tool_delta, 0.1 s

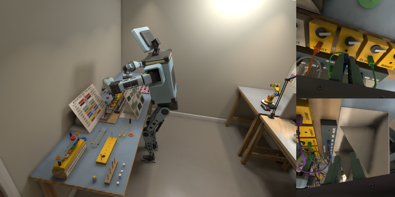R -167 817 1746, 19 72 -66, 97 -3 25, 21. L -297 911 1559, 30 95 -2, 8 0 100, 11. Base. Camera 995, 4 49 87, 100 -8 0

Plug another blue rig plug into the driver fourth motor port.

L504500511500500500489 B500500500
